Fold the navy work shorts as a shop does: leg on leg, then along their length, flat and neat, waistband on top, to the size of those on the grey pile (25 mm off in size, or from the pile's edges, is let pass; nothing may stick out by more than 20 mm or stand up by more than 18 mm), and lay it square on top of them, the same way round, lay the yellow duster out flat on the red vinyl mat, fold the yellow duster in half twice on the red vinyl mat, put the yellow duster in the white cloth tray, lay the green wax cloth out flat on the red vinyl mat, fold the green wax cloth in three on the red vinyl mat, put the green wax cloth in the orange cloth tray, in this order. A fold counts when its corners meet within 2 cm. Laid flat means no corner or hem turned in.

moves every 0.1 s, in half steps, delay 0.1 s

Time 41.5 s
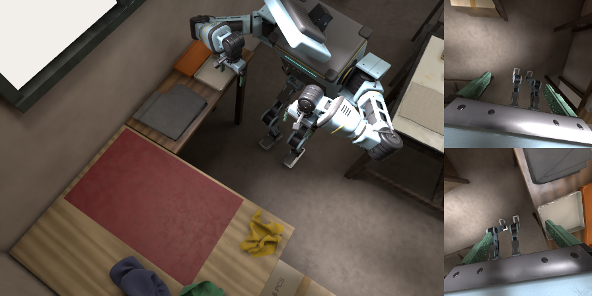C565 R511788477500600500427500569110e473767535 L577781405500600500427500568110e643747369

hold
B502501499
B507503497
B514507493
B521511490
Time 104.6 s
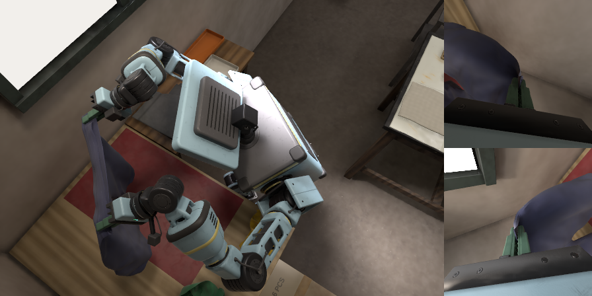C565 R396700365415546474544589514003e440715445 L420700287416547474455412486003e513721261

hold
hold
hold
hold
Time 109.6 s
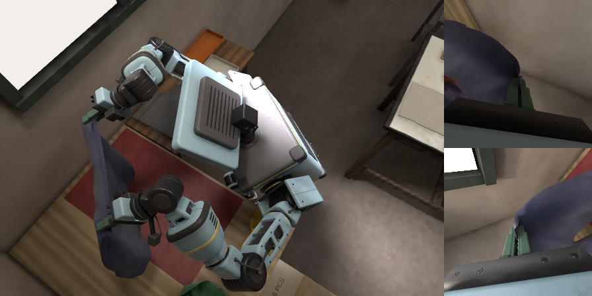C565 R396700365415546474544589514003e440715445 L420700286416547474455412486003e513721261

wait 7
R500500500 B499500500
R498500499 L497500498 B498499501
R497500498 L495498497 B497498502
R494498499 L490498497498502499500 B496497503
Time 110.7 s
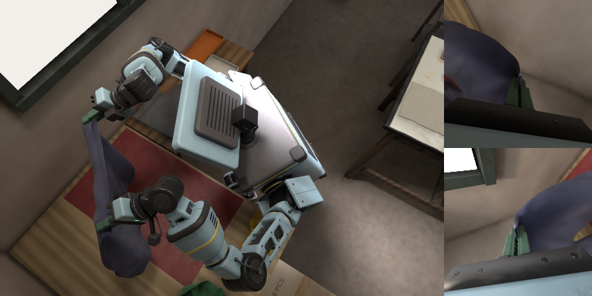C565 R396700365415546474544589514003e440715445 L420700286416547474455412486003e514721262

R491500500500502500500 L488498498 B494497503
R489500499 L484500496499502502500 B493497504
R489498496500502500500 L484500496499502502500 B492496505
R487498495500502500500 L481498494500502500500 B491495506
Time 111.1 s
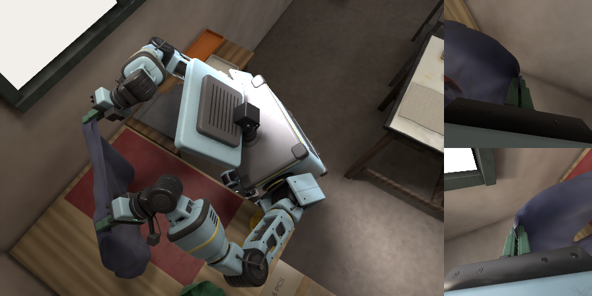C565 R396700365415547474544589514003e441715445 L420700286416547474455412486003e515722264

R484500496500502500500 L476498494500502500500 B490494506
R483500497500504500500 L476498494499504502500 B489494506
R481500496 L474498493499504502500 B488493507
R481500494500504500500 L474500490 B487493508
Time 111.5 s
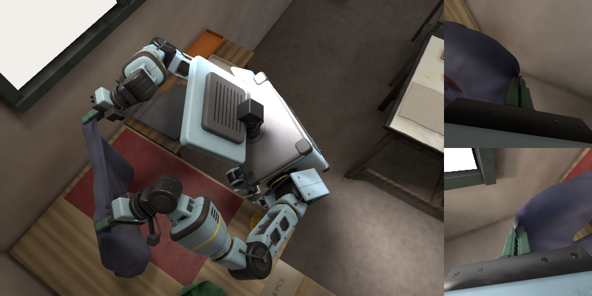C565 R396700365416547474545588514003e443715445 L420700287416547474455412486003e518722269

R480500495 L471500491500502500500 B486493508
R480498495499504502500 L470498492500504500500 B486492508
R478498495 L471498491499504502500 B486492509
R476500494500504500500 L468498491499504502500 B486492509
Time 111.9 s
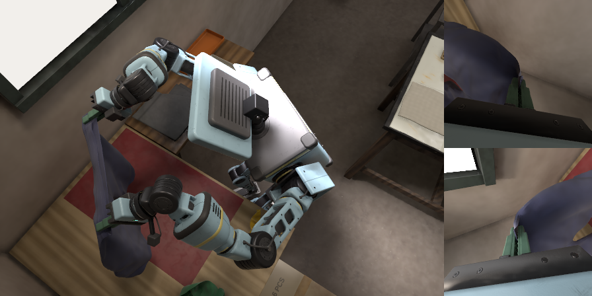C565 R396700365415547474545588514003e445715445 L420700286416548474455412486003e521722276

R477500492 L467500489 B486492508
R479498493500504500500 L469500490500504500500 B486492508
R480498495 L470498492 B486493508
R481498494499502502500 L471498491499504502500 B486493508
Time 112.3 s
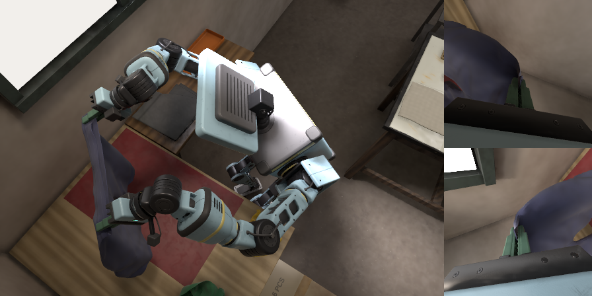C565 R396700365416547474545588514003e448715445 L420700287416547474455412486003e524723285

R481500494501504503500 L471500491 B487493508
R481500496 L474500493500502500500 B488493508
R480500495500502500500 L474498493500502500500 B488493507
R482500495500502500500 L476498494499504502500 B489494506
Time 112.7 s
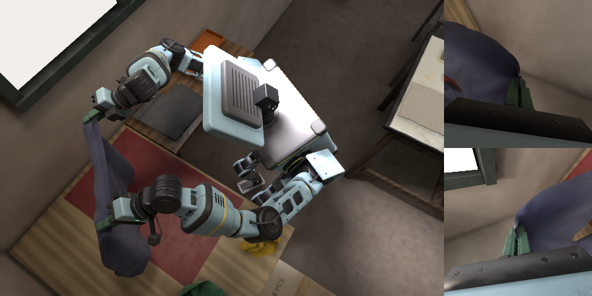C565 R396700365415546474544589514003e451716444 L420700286416547474455412486003e527722294

R487500495500504500500 L479498493 B490495506
R487500495 L482500492 B491495506
R489500496 L483500493498502499500 B492496505
R489498499 L486498497 B494497504
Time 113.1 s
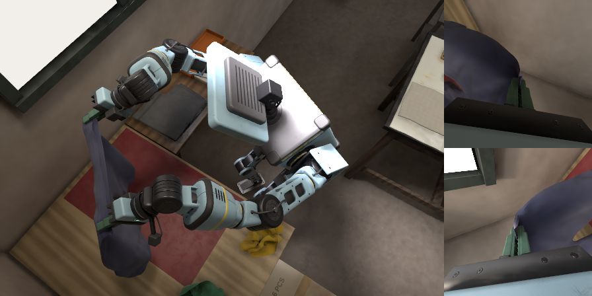C565 R396700365415547474544589514003e454716444 L421700286416547474455412486003e528722302

R491498500500502500500 L489498499 B495497503
R495500497 L491500495 B496498502
R497500498 B497499501
L498498499
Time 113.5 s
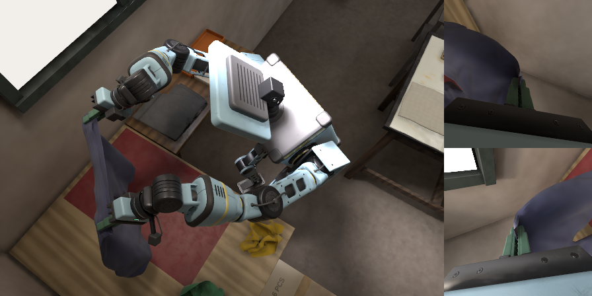C565 R396700365416547474544588515003e455716444 L421700287416547473455412486003e528721308

hold
hold
hold
hold
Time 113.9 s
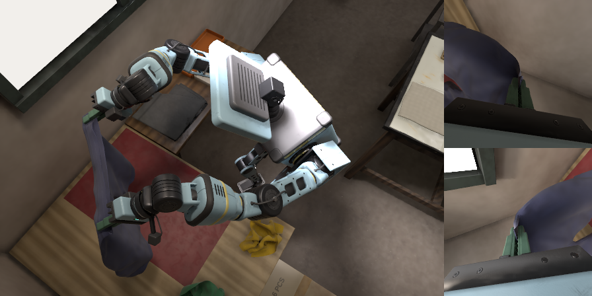C565 R396700365415547474544588515003e455716444 L421700287416547473455412486003e528721309

hold
hold
L500500500
hold
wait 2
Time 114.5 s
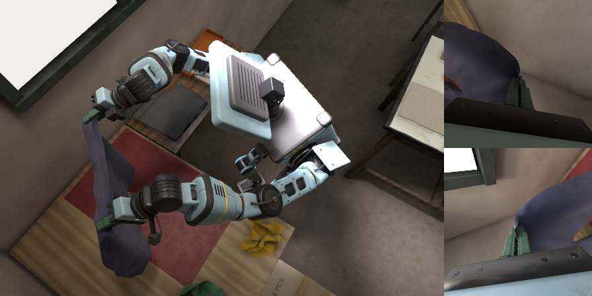C565 R396700365415547474544588515003e455716444 L421700287416547473455412486003e528721309

hold
hold
hold
R498500499
R488498489498498503500 L497498494498498503500
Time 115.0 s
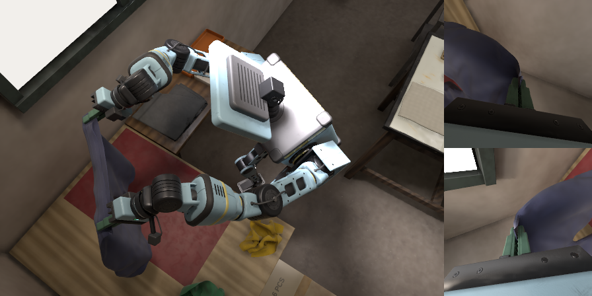C565 R396700365415547474544588514003e455716444 L421700287416547473455412486003e528721309

R474498476497496505500 L491498483496496507500
R457500462497494510500 L484500475495494509500
R447502452495492513500 L481502469495492513500
R440504448494490515500 L480502466494490515500
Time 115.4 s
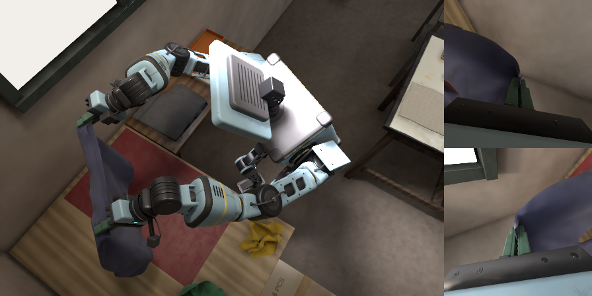C565 R391700360415543471541590514003e455717439 L419700284415543470459410487003e527722309

R441506449491488516500 L483504465493490517500
R444508448489488519500 L483506465492488518500
R446512449490486522500 L485512466491486520500
R449516451489484524500 L487516470489484524500
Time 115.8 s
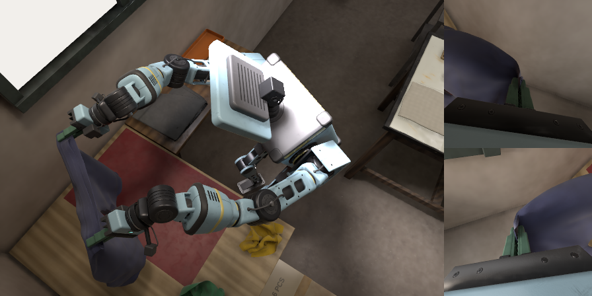C565 R378701349413531462529595511003e456722430 L415701276413531461471405489003e527726306

R456522459489484524500 L492524473489484524500
R473534474491486520500 L498534483491486520500
R492546489495488513500 L506544494495488513500
R505558503498492503500 L511558504501494503500
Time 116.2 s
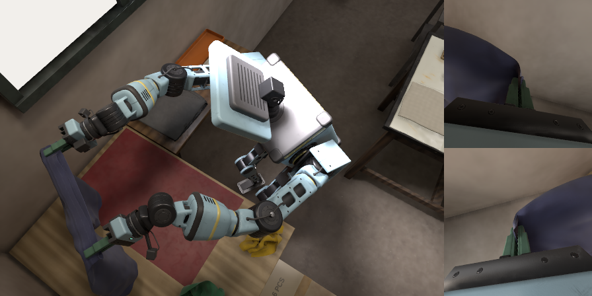C565 R369707340414515450513599507003e452730428 L413707270415514449487401494003e529733298

R515568511503496495500 L518568508503498495500
R522574514505500491500 L522576510505500491500
R525574516505500491500 L524576514507500492500
R527572517507500492500 L528572516508500491500
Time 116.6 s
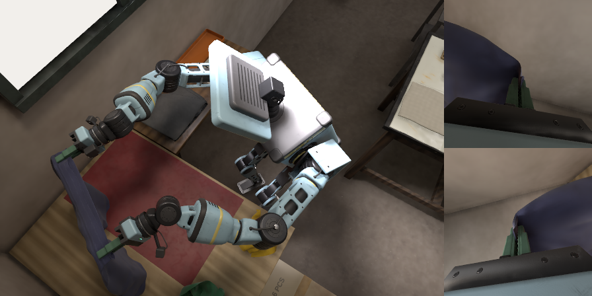C565 R372721342417516447514599508003e446737438 L416722272417516447486401492003e534739290

R529570518508500491500 L530568517507500488500
R534566521507500488500 L535566520507500488500
R539564524508500486500 L539566524507500488500
R543562526508502486500 L542562528507500488500
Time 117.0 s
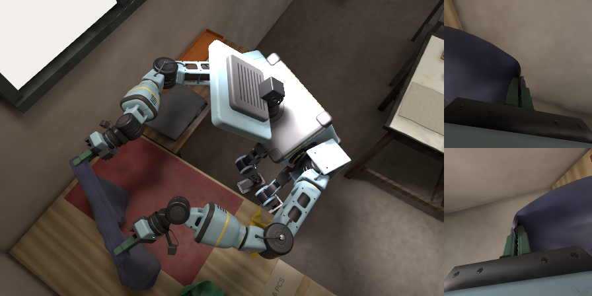C565 R379737346418525448521597513003e442742447 L423737276418525449479403487003e539745284

R543560529509502489500 L543558529510500487500
R547560531509500489500e496506537 L546556528509498489500e526506482
R550558530508500486500 L549556532507500488500
R548552529507500488500 L549554532507500488500
